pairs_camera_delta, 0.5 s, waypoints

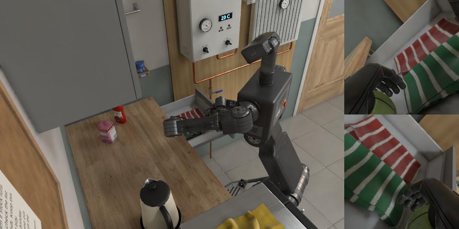R 265 46 1808, 18 80 58, -47 -45 76, 44, tips 15 17 124, 21 76 125, 4 77 125, -13 77 122, -28 79 109. L 101 112 1748, -8 66 75, 45 69 -56, 43, tips 15 -18 125, 21 -76 126, 4 -76 125, -12 -77 122, -28 -78 109. Base. Camera 2002, -9 -78 -62

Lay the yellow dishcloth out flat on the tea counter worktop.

R: position x=-3 y=-23 z=-19 rotation rx=+0.6 ry=-0.2 rz=+0.1 grip=-1 thumb thumb_x=+0 thumb_y=+0 thumb_z=+0 index index_x=+0 index_y=-1 index_z=+0 middle middle_x=+0 middle_y=-1 middle_z=+0 ring ring_x=+0 ring_y=+0 ring_z=+0 little little_x=+0 little_y=+0 little_z=+0 | L: position x=-2 y=-19 z=-16 rotation rx=+0.0 ry=+0.1 rz=+0.0 grip=+1 thumb thumb_x=+0 thumb_y=+0 thumb_z=+0 index index_x=+0 index_y=+0 index_z=+0 middle middle_x=+0 middle_y=+0 middle_z=+0 ring ring_x=+0 ring_y=+0 ring_z=+0 little little_x=+0 little_y=+0 little_z=+0 | base forward=+0 left=+0 turn_left=+0.0
